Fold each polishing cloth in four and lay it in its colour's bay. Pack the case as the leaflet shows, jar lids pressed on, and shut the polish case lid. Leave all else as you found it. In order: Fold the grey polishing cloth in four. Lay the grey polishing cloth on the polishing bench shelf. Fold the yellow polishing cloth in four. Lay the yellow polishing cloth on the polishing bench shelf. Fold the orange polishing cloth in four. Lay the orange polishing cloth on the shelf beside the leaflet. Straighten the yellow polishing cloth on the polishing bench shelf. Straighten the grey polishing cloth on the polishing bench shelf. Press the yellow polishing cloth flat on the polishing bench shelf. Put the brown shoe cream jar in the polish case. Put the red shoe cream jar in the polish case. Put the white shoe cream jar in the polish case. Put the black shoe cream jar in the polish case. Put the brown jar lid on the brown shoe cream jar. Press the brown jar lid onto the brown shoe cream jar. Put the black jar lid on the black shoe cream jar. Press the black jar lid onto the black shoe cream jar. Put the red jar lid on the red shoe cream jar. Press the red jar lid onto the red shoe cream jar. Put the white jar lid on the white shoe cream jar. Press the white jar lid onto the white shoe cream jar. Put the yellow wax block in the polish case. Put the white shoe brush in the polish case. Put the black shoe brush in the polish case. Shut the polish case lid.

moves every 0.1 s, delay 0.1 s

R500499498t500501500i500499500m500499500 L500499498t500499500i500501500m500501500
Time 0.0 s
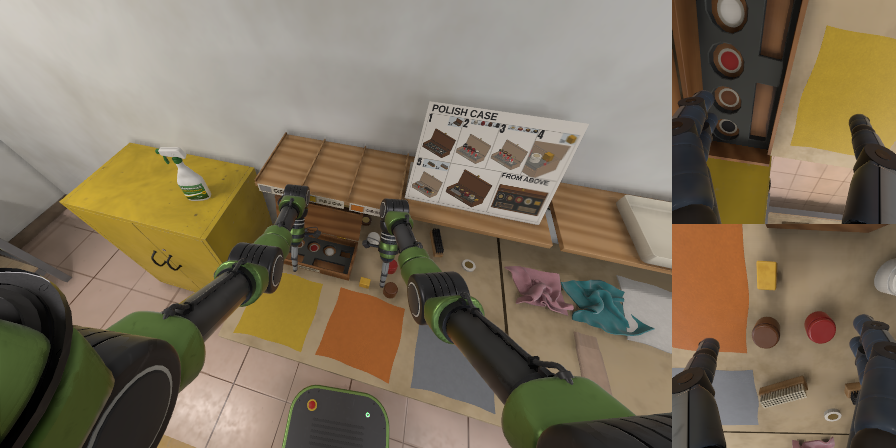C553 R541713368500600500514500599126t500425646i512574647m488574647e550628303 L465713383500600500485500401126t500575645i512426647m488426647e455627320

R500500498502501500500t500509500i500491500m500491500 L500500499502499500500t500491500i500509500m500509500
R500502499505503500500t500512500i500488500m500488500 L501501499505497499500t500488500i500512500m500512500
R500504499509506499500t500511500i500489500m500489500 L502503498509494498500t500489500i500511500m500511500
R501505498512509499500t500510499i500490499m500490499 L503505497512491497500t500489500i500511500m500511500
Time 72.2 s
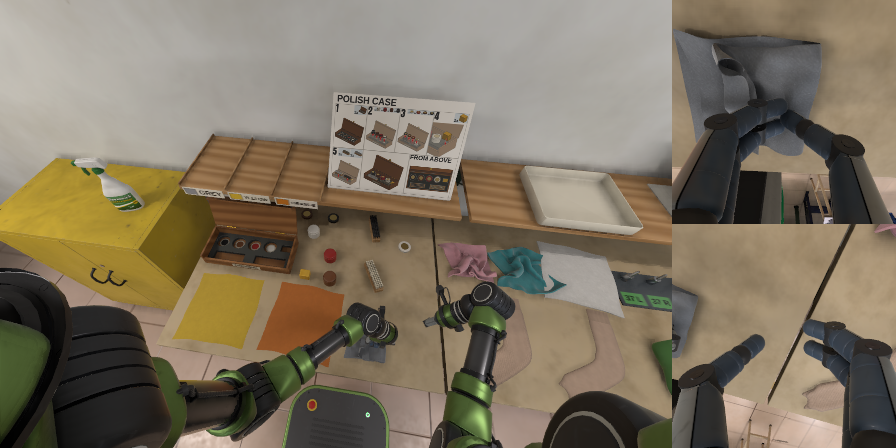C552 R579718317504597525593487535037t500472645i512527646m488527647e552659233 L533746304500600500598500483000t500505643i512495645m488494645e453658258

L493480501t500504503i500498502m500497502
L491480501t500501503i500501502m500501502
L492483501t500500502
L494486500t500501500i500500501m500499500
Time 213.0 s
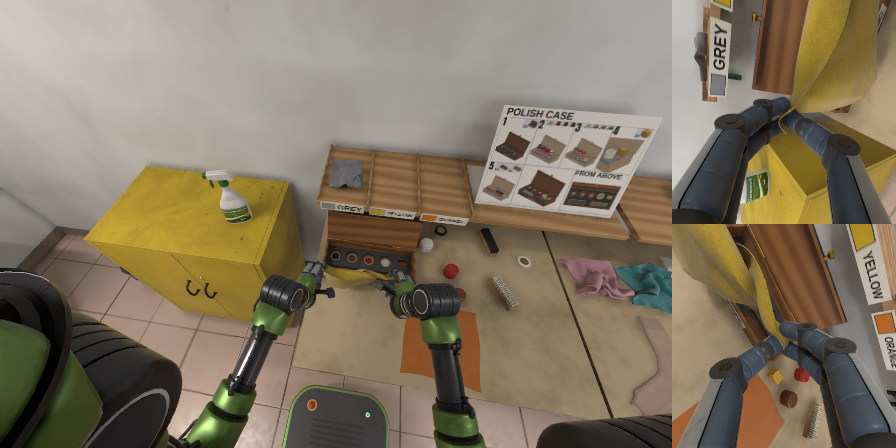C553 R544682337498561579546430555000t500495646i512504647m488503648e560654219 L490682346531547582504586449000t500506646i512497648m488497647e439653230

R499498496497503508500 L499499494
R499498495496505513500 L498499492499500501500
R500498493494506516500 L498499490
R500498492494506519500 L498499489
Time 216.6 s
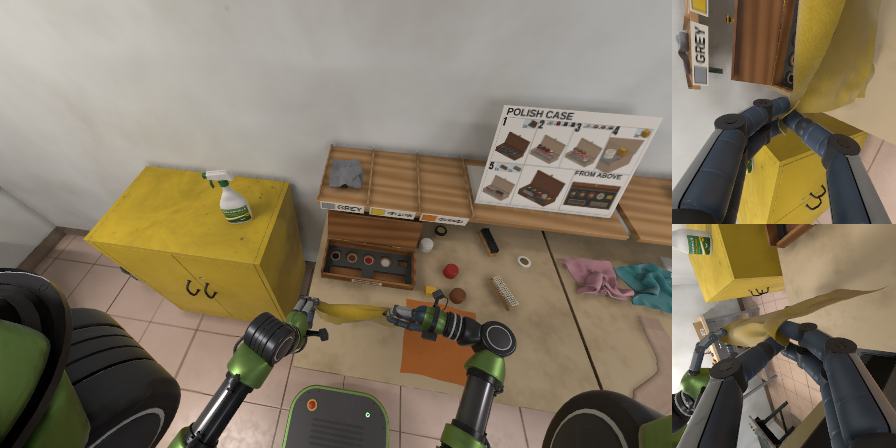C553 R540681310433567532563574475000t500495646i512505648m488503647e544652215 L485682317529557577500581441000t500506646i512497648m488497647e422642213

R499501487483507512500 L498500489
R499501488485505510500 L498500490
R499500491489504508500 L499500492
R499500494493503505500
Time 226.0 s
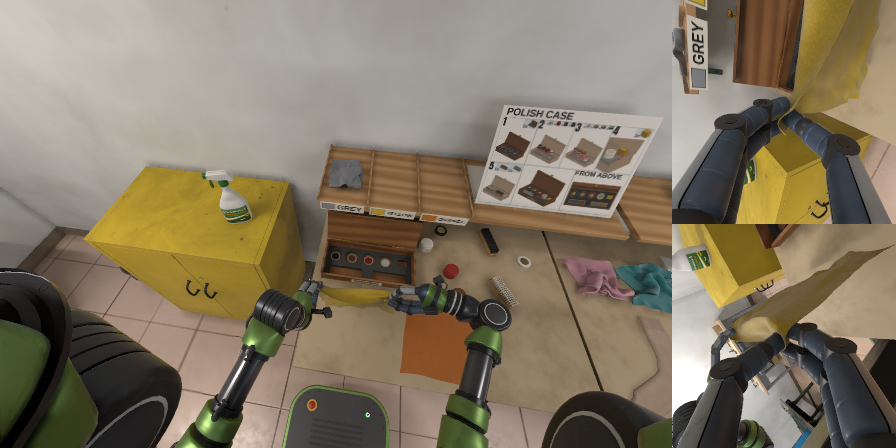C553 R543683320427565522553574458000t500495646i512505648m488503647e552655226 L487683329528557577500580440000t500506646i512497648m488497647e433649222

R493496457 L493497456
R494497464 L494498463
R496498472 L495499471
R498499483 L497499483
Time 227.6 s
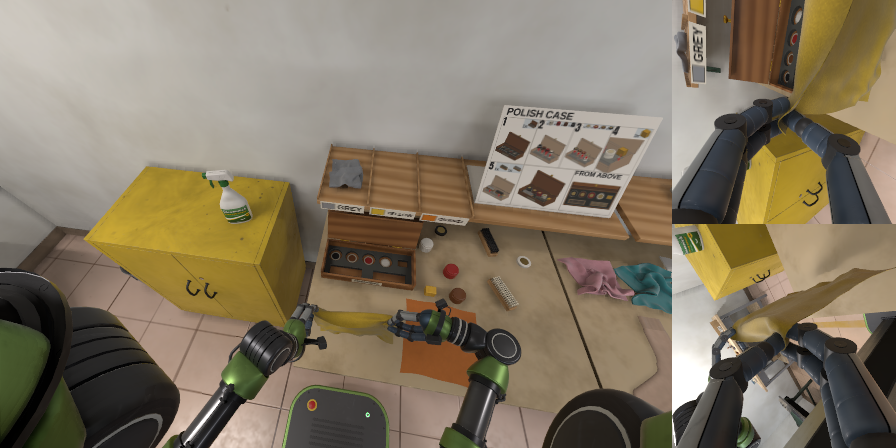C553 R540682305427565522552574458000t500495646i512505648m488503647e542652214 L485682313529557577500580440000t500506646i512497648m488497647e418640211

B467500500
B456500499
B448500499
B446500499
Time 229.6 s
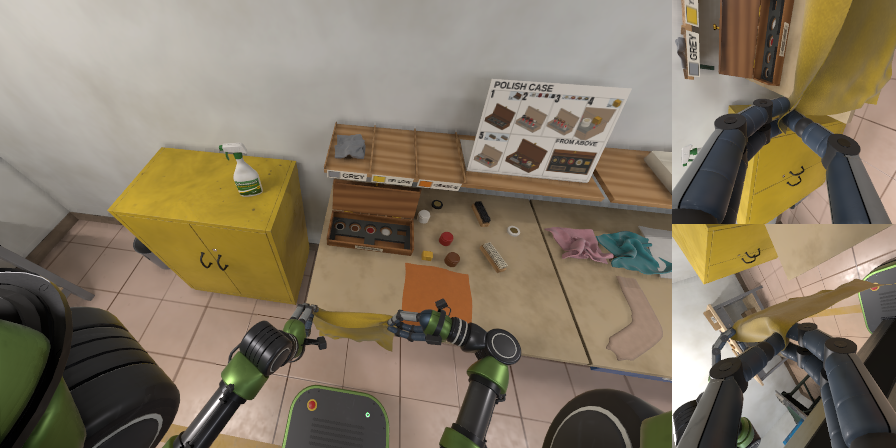C554 R540682301427565521553574458000t500495646i512505648m488503647e542652210 L484682309528557577501580440000t500506646i512497648m488497647e418640206

hold
hold
hold
hold
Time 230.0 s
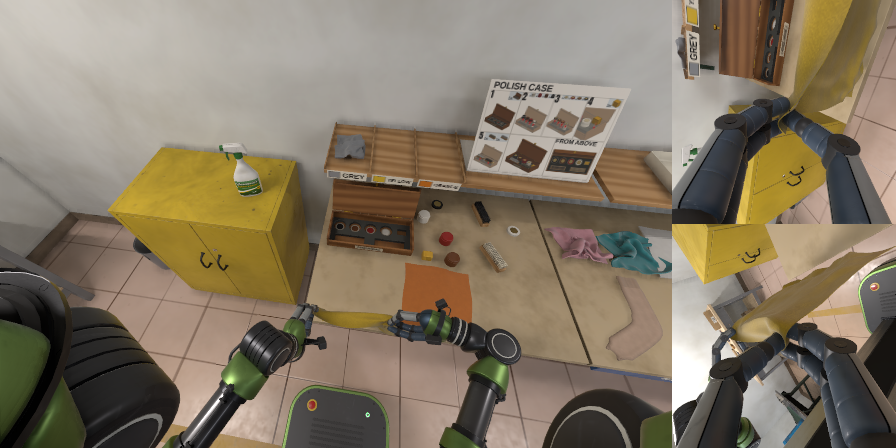C554 R540682301427565521553574458000t500495646i512505648m488503647e542652211 L484682309528557577501580440000t500506646i512497648m488497647e418640206

hold
hold
hold
hold
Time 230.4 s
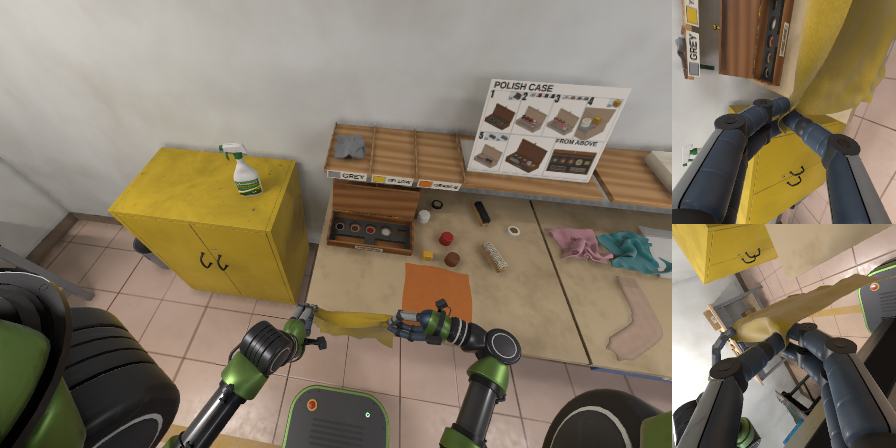C554 R540682301427565521553574458000t500495646i512505648m488503647e542652210 L484682309528557577501580440000t500506646i512497648m488497647e418640206

hold
hold
hold
hold
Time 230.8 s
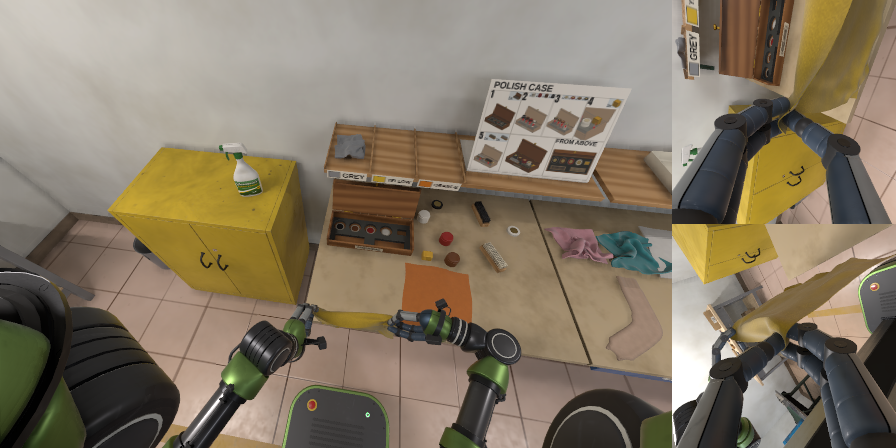C554 R540682301427565521553574458000t500495646i512505648m488503647e542652211 L484682309528557577501580440000t500506646i512497648m488497647e418640206

hold
hold
hold
hold
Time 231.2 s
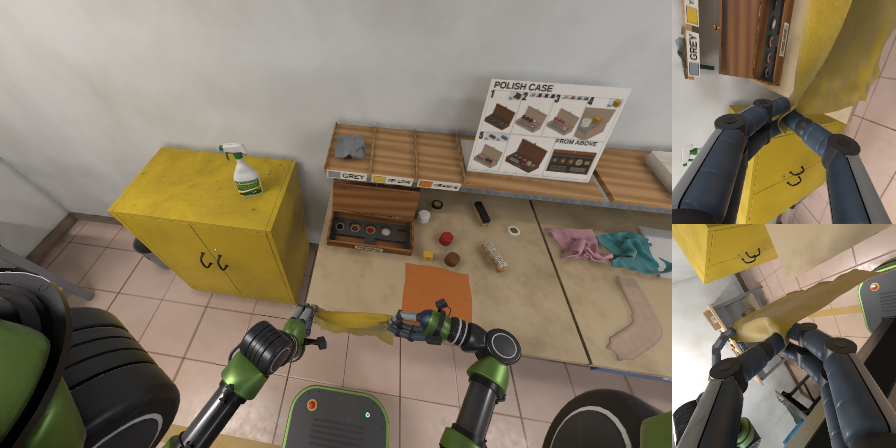C554 R540682301427565521553574458000t500495646i512505648m488503647e542652210 L484682309528557577501580440000t500506646i512497648m488497647e418640206

hold
hold
hold
hold
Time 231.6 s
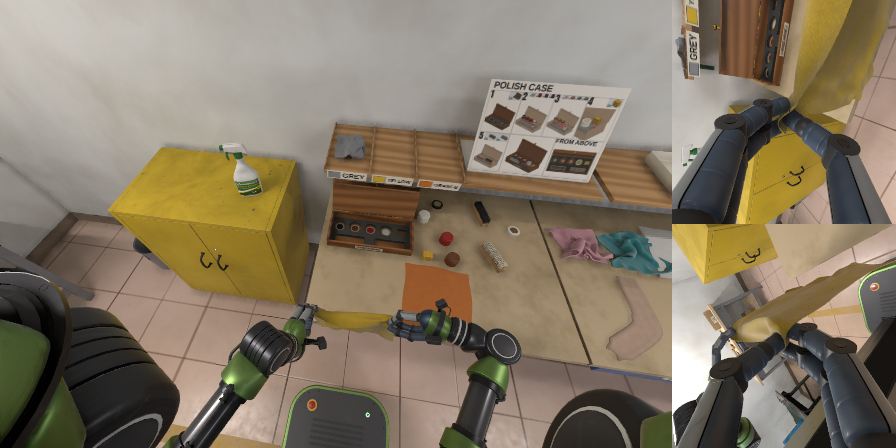C554 R540682301427565521553574458000t500495646i512505648m488503647e542652210 L484682309528557577501580440000t500506646i512497648m488497647e418640206

hold
R500506499 L500506499
R500512499 L500513499
R500521500 L500521499
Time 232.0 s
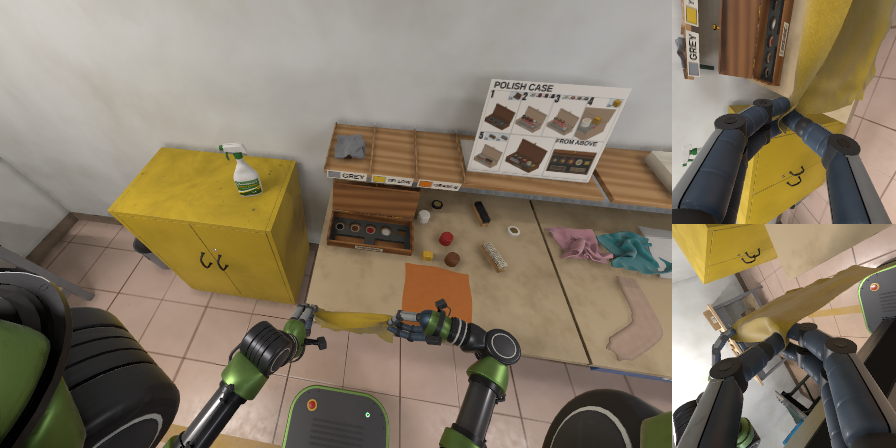C554 R540682301427565521553574458000t500495646i512505648m488503647e542652210 L484682309528557577501580440000t500506646i512497648m488497647e418640206

R500527500 L500526499
R500531500 L499530499
R500532500 L499532499
R501532500 L499532499
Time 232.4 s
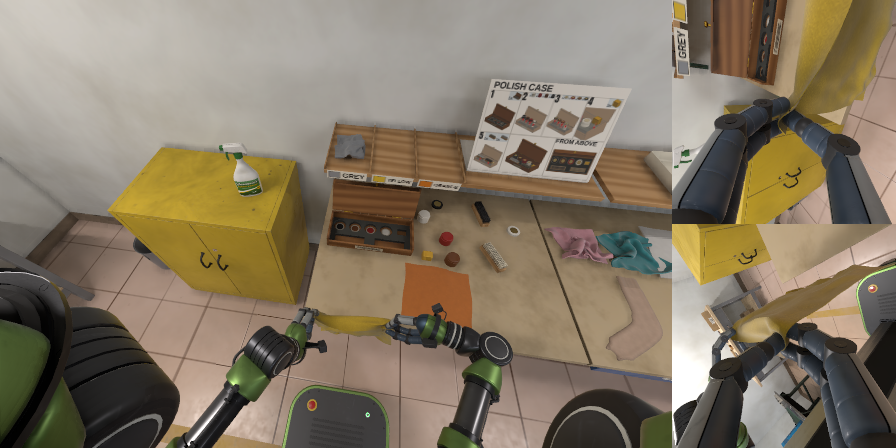C554 R540691301427564521553574458000t500495646i512505648m488503647e542652211 L483691308528557577501580440000t500506646i512497648m488497647e418640206

R502533500500499500500 L500532500
R502533501 L500531500
R501532501 L501531501
R501531503 L501530502
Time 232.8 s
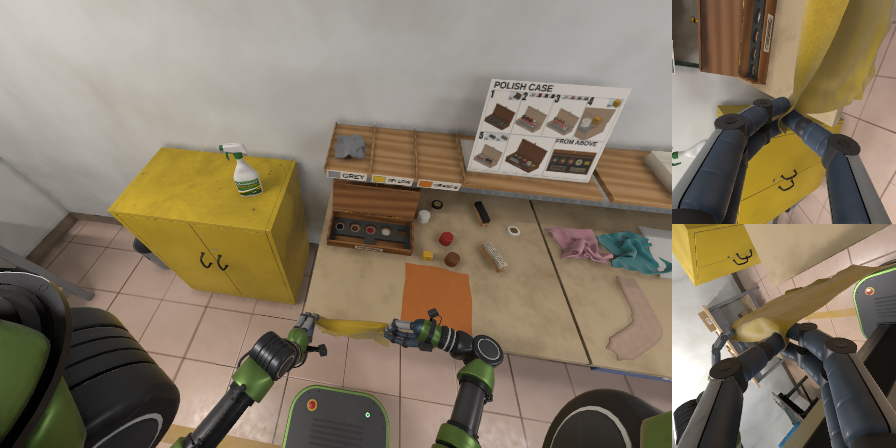C554 R540702301426564521553574458000t500495646i512505648m488503647e544653214 L483702309528557577501580440000t500506646i512497648m488497647e418641207

R501531506 L501530504
R501530509 L501528508
R502527513 L502527513
R502524517 L503524518
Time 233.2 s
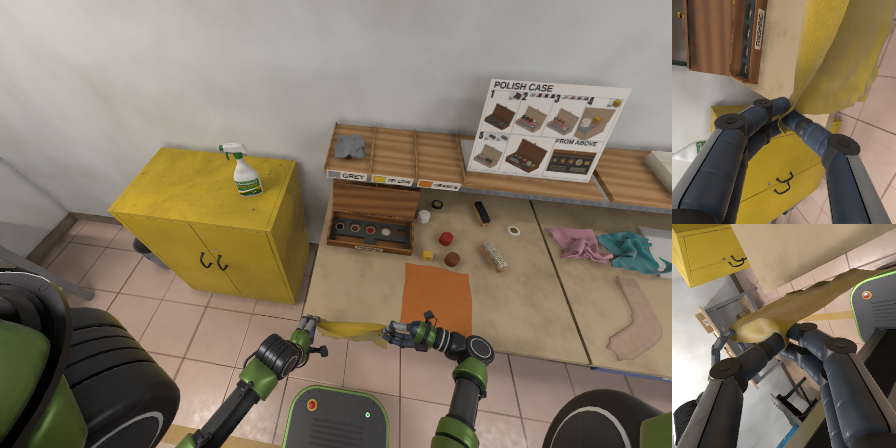C554 R540712303426564521553574459000t500495646i512505648m488503647e547654218 L484711310528557577501580440000t500506646i512497648m488497647e421643209

R503520522 L503521522
R503516525 L504517526
R503512527 L504513528
R503507529 L505509530
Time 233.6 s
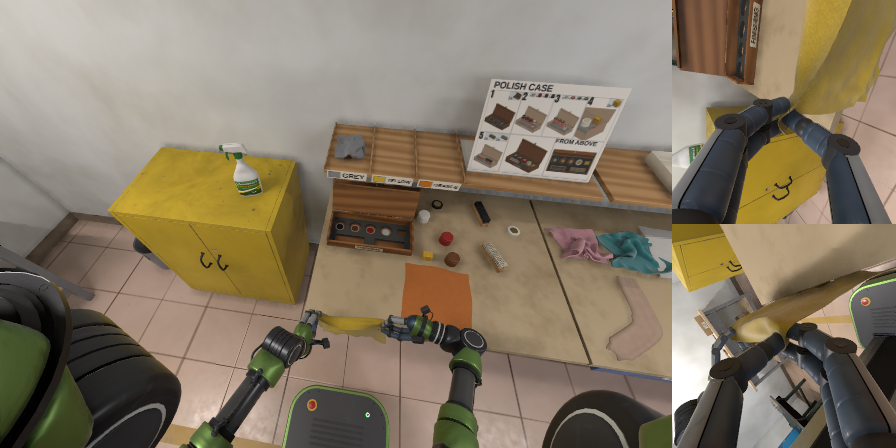C554 R541718310426564520553574458000t500495646i512505648m488503647e552656225 L485718318528557577501580440000t500506646i512497648m488497647e427646212

R504504531 L505506531
R504502532 L505503531
R505501532 L504502531
R504501532 L504501530
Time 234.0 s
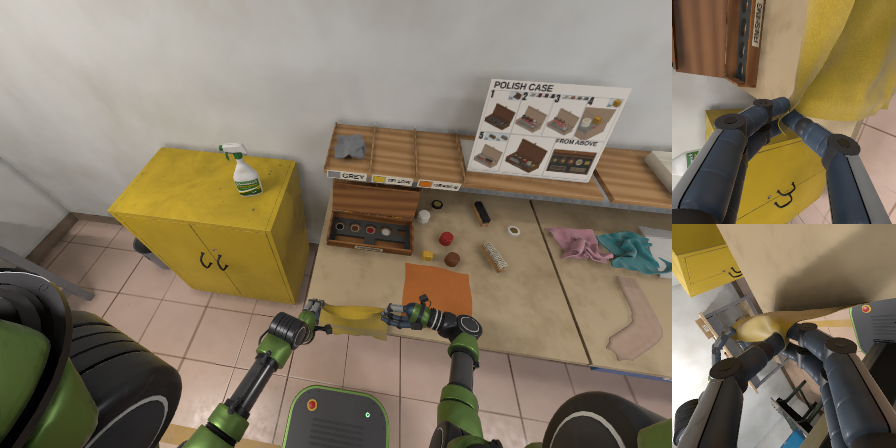C554 R542720319426564520553574458000t500495646i512505648m488503647e557656233 L486720326528557577501580440000t500506646i512497648m488497647e434650219

R504501532 L505501530
R504501532 L505500531
R504500532 L504500531
R505500532 L504500531
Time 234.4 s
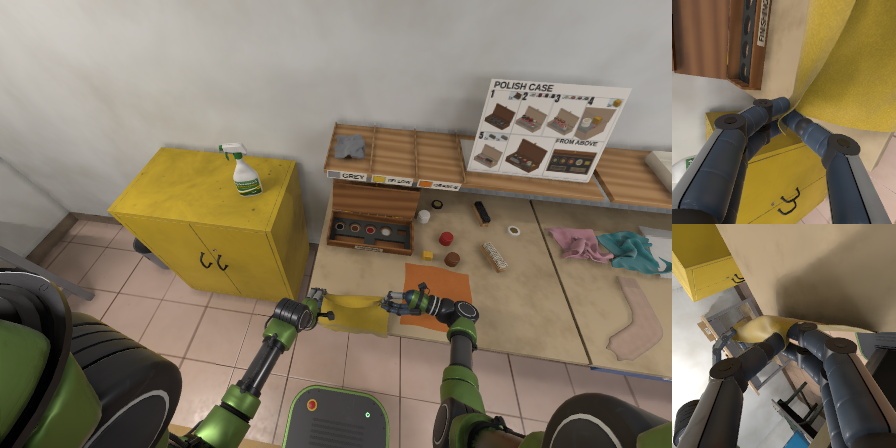C554 R543721331426564520553574458000t500495646i512505648m488503647e562656242 L488721338528557577501580440000t500506646i512497648m488497647e439653227

R504500531 L504500531
R504500531 L504500531
R504501532 L504500531
R504500532 L504500531
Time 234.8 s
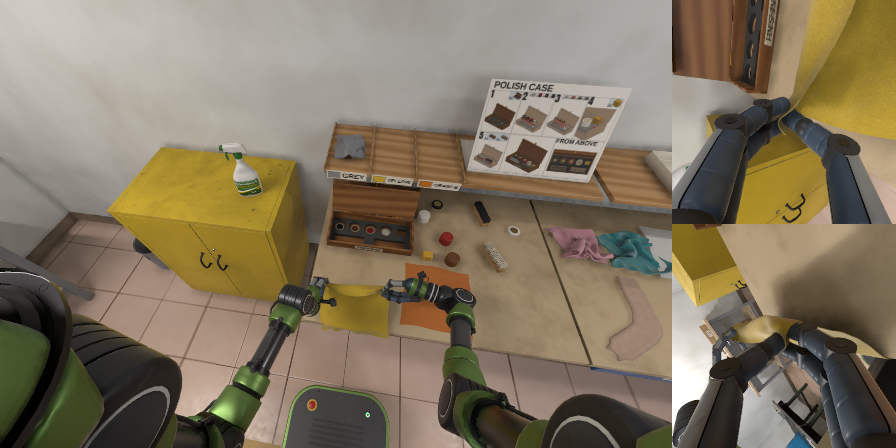C554 R544721340426564520553574458000t500495646i512505648m488503647e566654253 L489721347528557577501580440000t500506646i512497648m488497647e443655235

R504500530 L504500531
R504499525 L503500526
R503499519 L502500520
R502499511 L501500511
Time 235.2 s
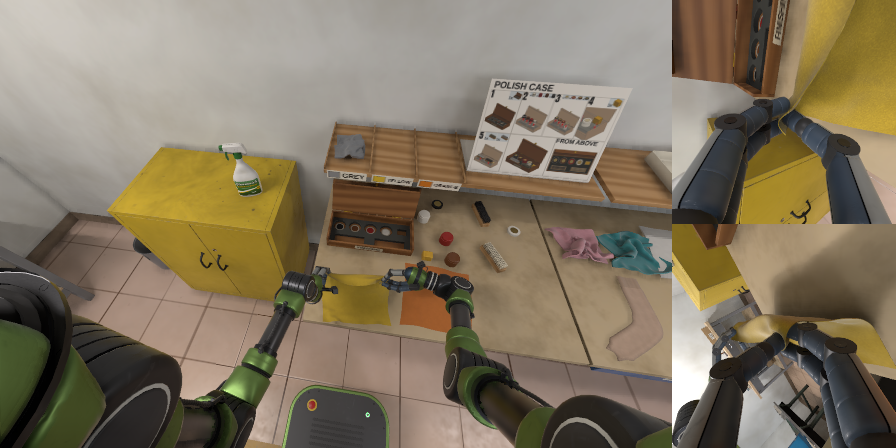C554 R546721350426564520553574458000t500495646i512505648m488503647e570650264 L490721357528557577501580440000t500506646i512497648m488497647e447656244

R501499505 L500499505
hold
hold
hold
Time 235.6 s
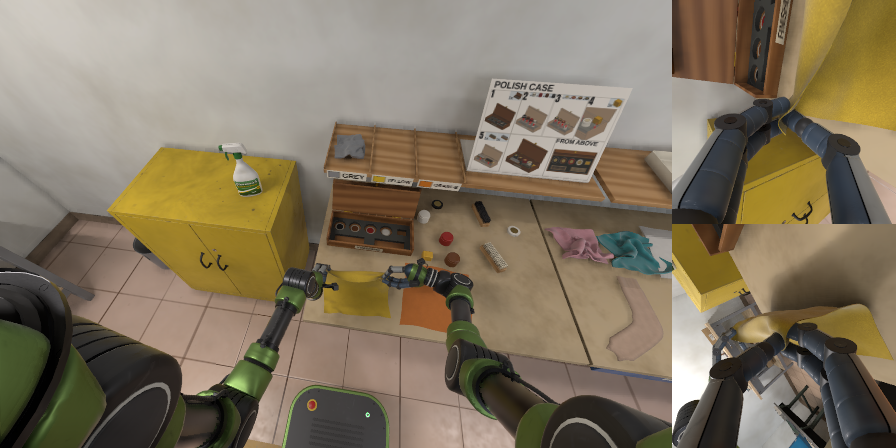C554 R546721352426564521553574458000t500495646i512505648m488503647e571649267 L490721359528557577501580440000t500506646i512497648m488497647e448656247

hold
R500502496 L500502496
R501505491501500499500 L500505490
R501508485503500499500 L500508484
R502510482504500499500 L500510480
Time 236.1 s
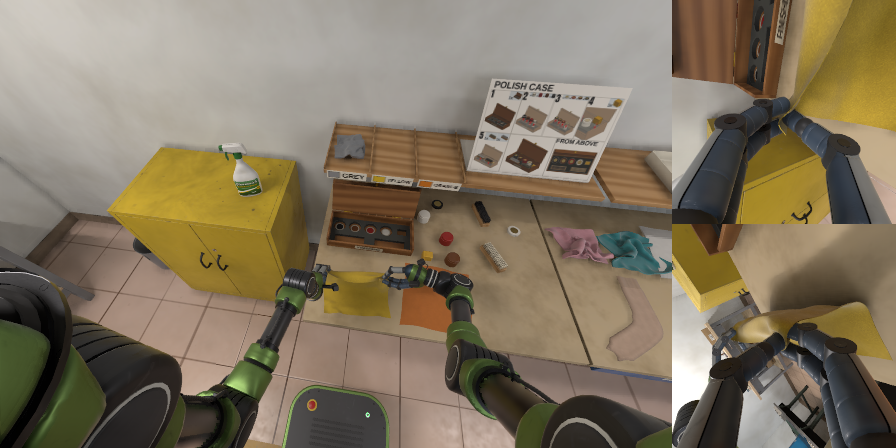C554 R546722352426564521553574458000t500495646i512505648m488503647e571649267 L490722359528557577501580440000t500506646i512497648m488497647e447656246

R501512479504500499500 L500511477
R501513479504501498500 L500512477
R500513479504500498500 L500513476
R500514479504500498500 L501514477
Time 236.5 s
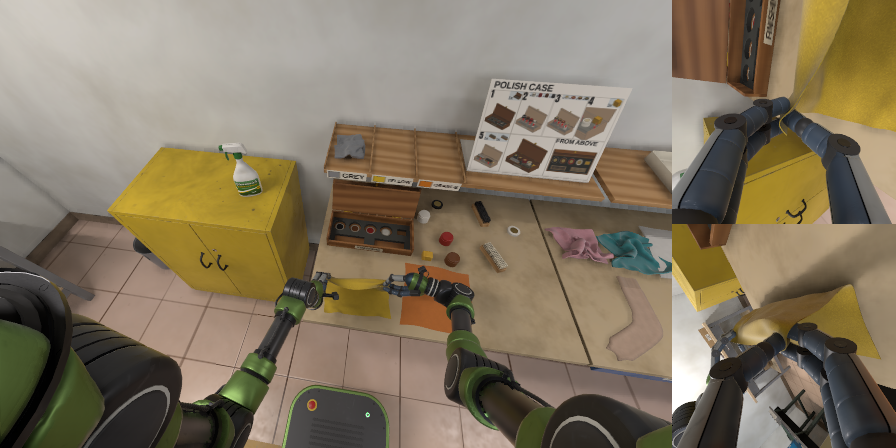C554 R547726346427564524554575462000t500495646i512505648m488503647e570651263 L491726352528557577501580440000t500506646i512497648m488497647e446656242

R501513481504500499500 L501515477
R501514480504500499500 L501516479
R501515481504500498500 L501517479
R501516481504499498500 L500518480501500500500
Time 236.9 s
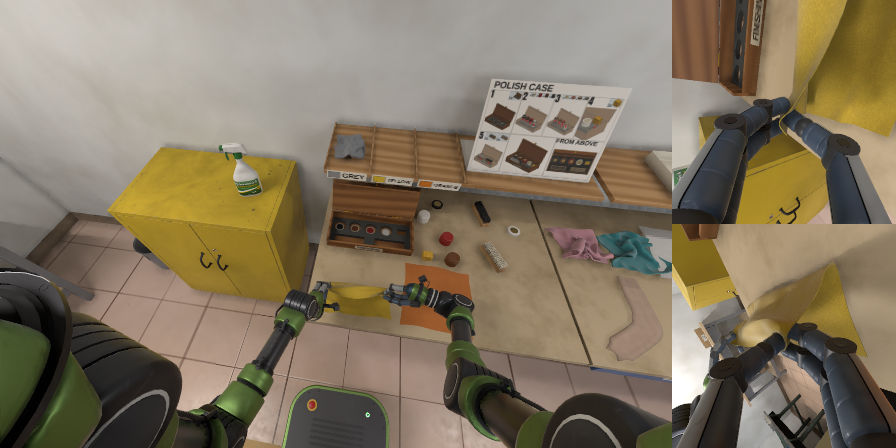C554 R547731340428564527555576465000t500495646i512505648m488503647e569652259 L491730345528557577501580440000t500506646i512497648m488497647e444656238

R500517482504499498500 L500519480
R500517482504499498500 L500519480
R500518483504500498500 L500520480501500499500
R500518484504500498500 L500519483502500499500
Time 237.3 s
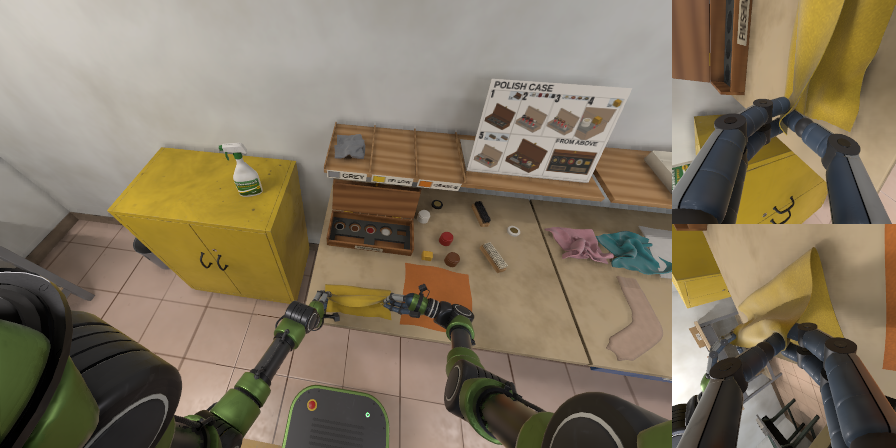C554 R548736335430565529557576469000t500495646i512505648m488503647e570652258 L491737339528557578501581441000t500506646i512497648m488497647e442655235

R500516488 L500517486
R500513491503500499500 L500513490
L500509494
hold
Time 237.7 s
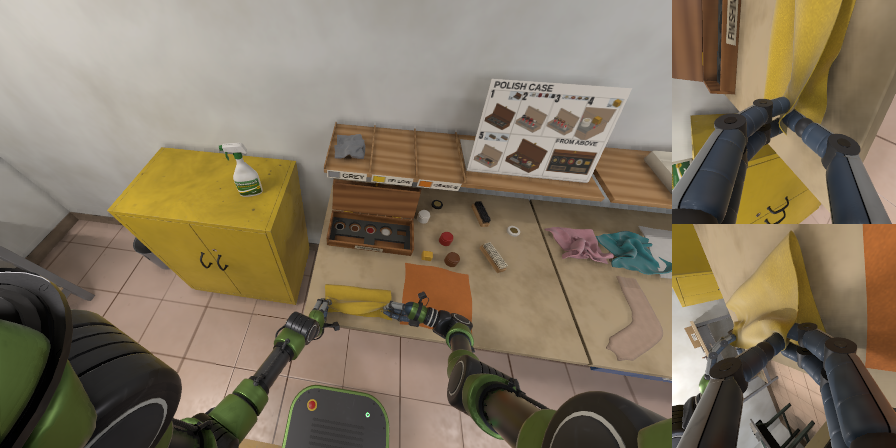C554 R548742331431564532558576472000t500495646i512505648m488503647e572651261 L492742335528555579501582442000t500506646i512497648m488497647e441655234

hold
R500500499
hold
hold
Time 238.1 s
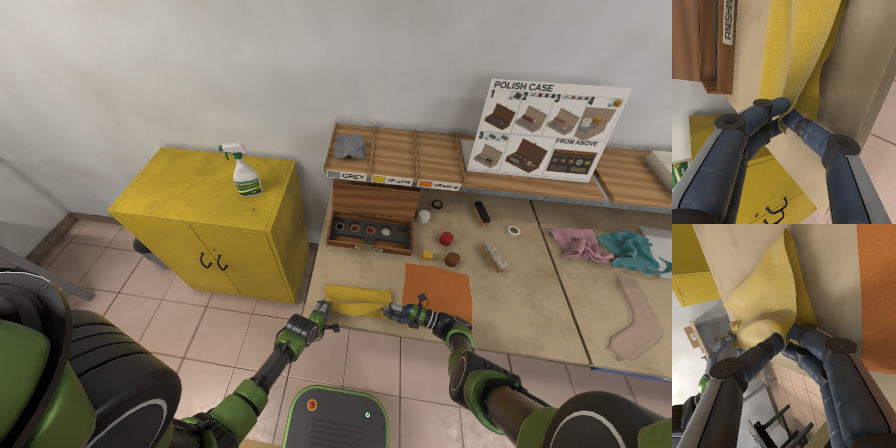C554 R548743330431564533558577473000t500495646i512505648m488503647e573651262 L492744334528555578501582442000t500506646i512497648m488497647e441655234

hold
R500499498500501500500m500491496 L499499498
Rt500505496i500496497m500496497 L499498497t500495497i500503497m500503498
R500499496t500495499i500506499m500507499 L498498497t500505499i500493499m500493499
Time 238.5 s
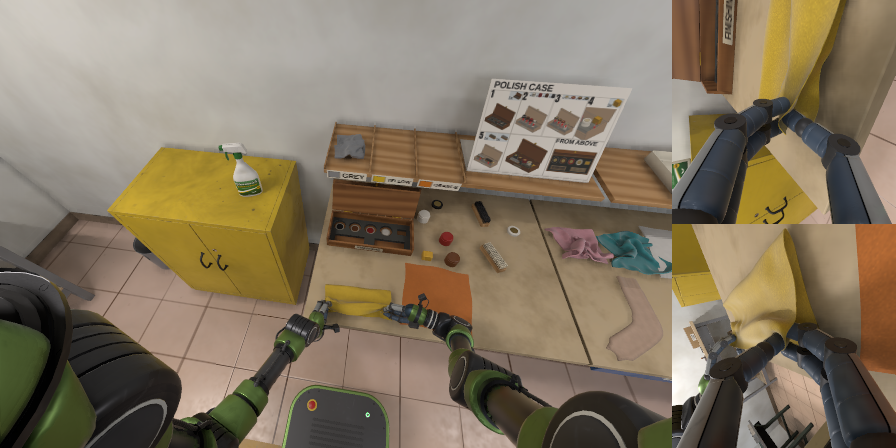C554 R548743330431564533558577472000t500495646i512505648m488503647e573651262 L492744334528555578501582442000t500506646i512497648m488497647e441655234

R501498497t500488499i500512499m500513499 L498498497501500500500t500511500i500487499m500487500
R501498496t500487500i500513500m500515500 L498498497t500513500i500486499m500485500
R502498495 L498498495
R505497492i500504500m500505500 L497498491t500504500i500495500m500495500
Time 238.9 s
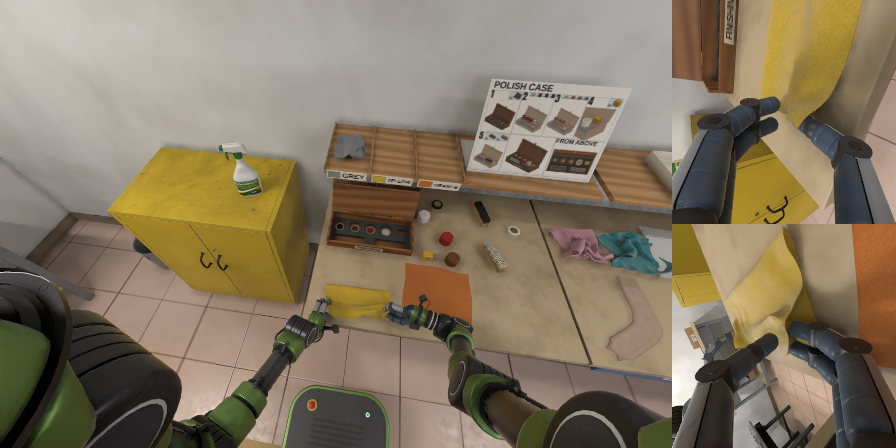C554 R548742329431564533558577472014t500484645i512515646m488515646e572652260 L491743333528555579501582443014t500516646i512486646m488485647e440655233

R509497489t500499500 L495498486
R514495486500500499500 L492496481
R518493483 L490495476499500500500
R520489482500500498500 L489494474
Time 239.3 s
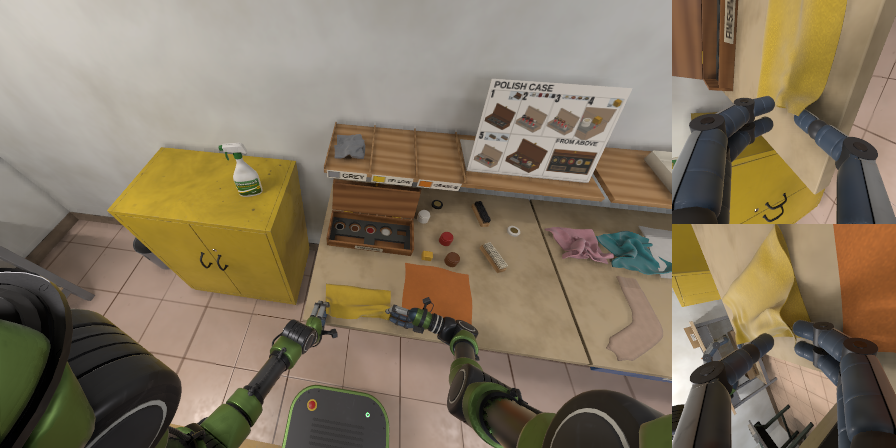C554 R551742326431564533558576472019t500481645i512517646m488517646e571653256 L490742330528555579501582443019t500519646i512483646m488482647e438654230

R520486482501500498500 L489492475498500500500
R518483483501500496500 L491488478497500501500
R516480485502500495500 L492484480496500501500
R515477488503500494500 L492480483495500502500
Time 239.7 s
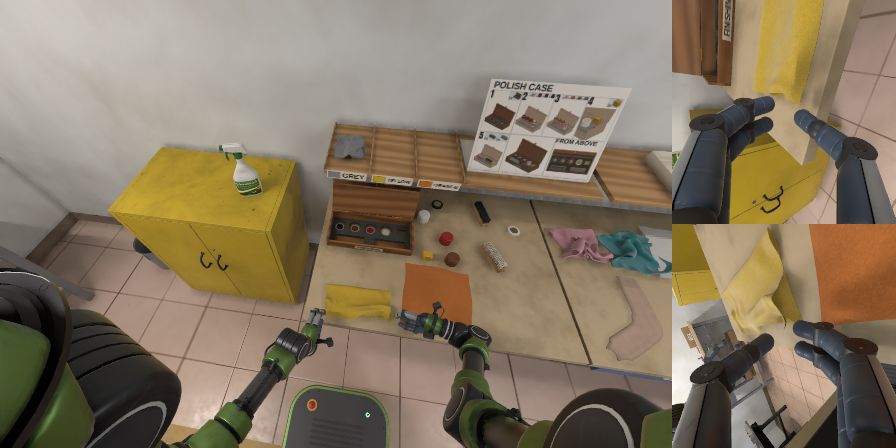C554 R558737321433566534560575472019t500482645i512517646m488517646e568655248 L486740321528557577501580440019t500519646i512483646m488482647e434652224

R514475491504499493500 L493477486494500502500
R513473492505498491500 L495474490493500503500
R511472493506498490500 L497471493493500503500
R510471494506498490500 L497470495493500503500
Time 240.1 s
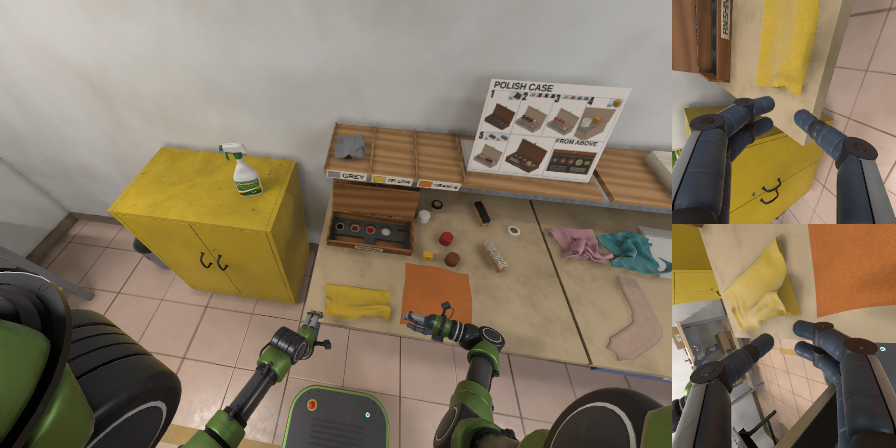C554 R563729318439570536567570476019t500482645i512517646m488517646e563656240 L484732317526563573499576435019t500519646i512483646m488482647e432650219

R509471495506498490500 L497470496493500503500
R507475496505498492500 L498474497493500502500
R505481497504498493500 L498480497495500502500
R503488498503499496500 L499488498
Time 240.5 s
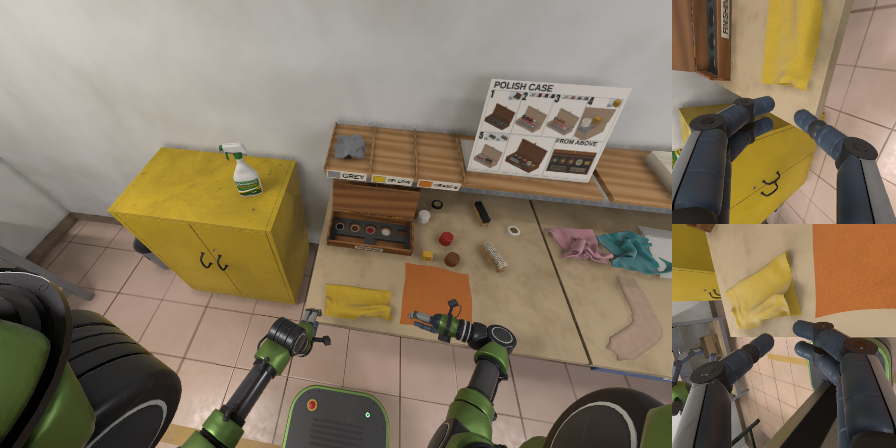C554 R566721317446574540574564482019t500482645i512517646m488517646e557656233 L484723316525569568497570429019t500519646i512483646m488482647e431649217

L499494499
hold
hold
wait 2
B505497500
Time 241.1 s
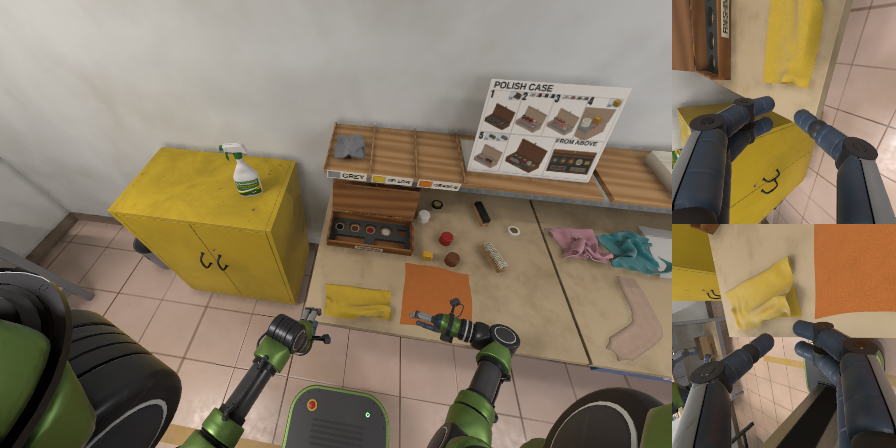C554 R567719316447575541576563484019t500482645i512517646m488517646e556656232 L483721315524571567496569428019t500519646i512483646m488482647e431649217

B514491500
B525485500
B535480500
B543475500
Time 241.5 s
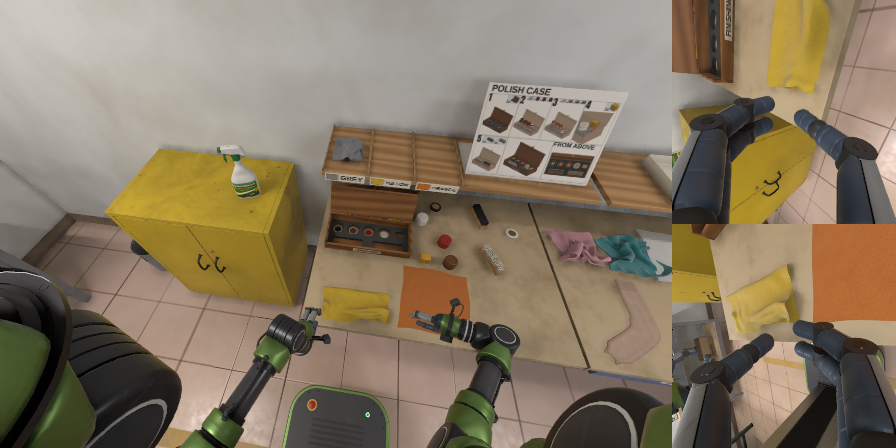C553 R569718319448575541576562484019t500482645i512517646m488517646e559656236 L486721318524570567496570428019t500519646i512483646m488482647e434649221

B548472501
B552470501
B554468500
B554468500
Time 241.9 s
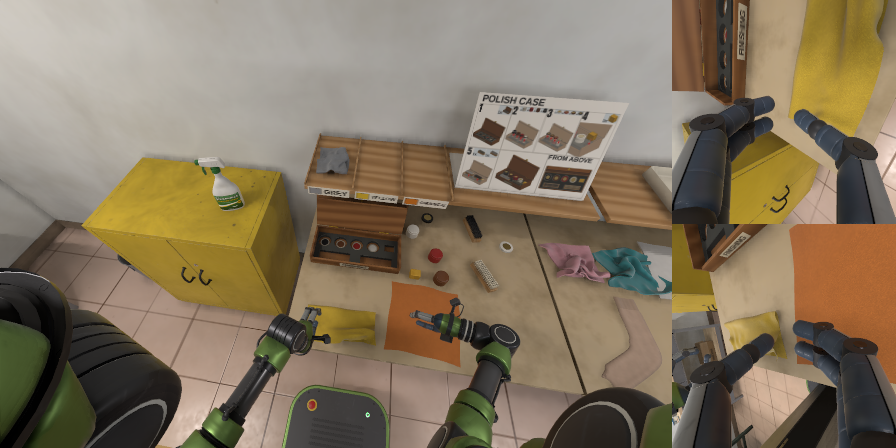C553 R565719322448575541576563483019t500482645i512517646m488517646e553657237 L482722322525571566495569428019t500519646i512483646m488482647e428650224

B552469501
B549471501
B543475500
B535480500
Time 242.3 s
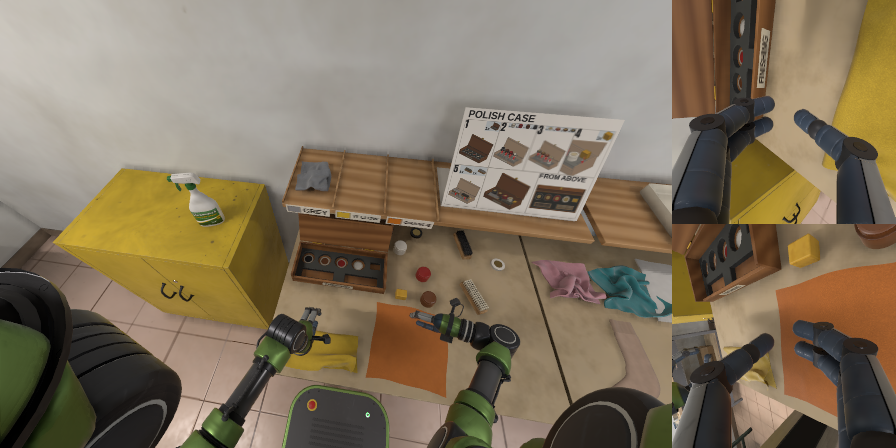C554 R569720320448575541576563483019t500482645i512517646m488517646e556657235 L485723320525571566495569428019t500519646i512483646m488482647e432650222

B526484500
B517490500
hold
hold
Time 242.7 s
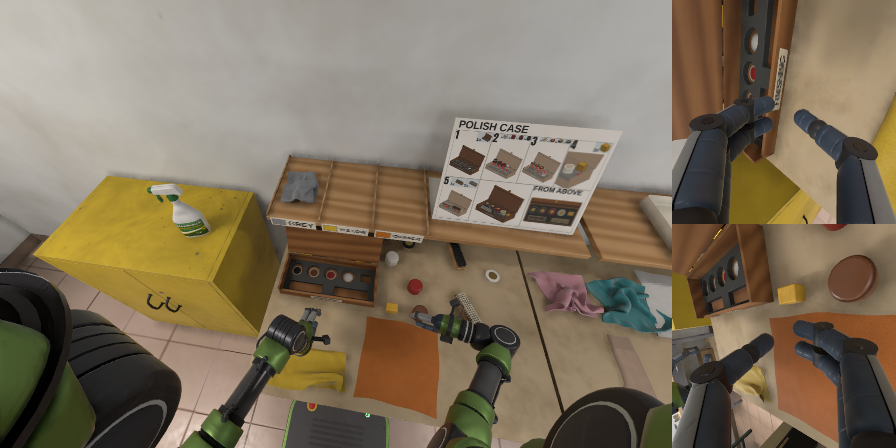C554 R568720317447574541576563483019t500482645i512517646m488517646e555658231 L484723316524571566495569428019t500519646i512483646m488482647e431650217

hold
hold
hold
hold
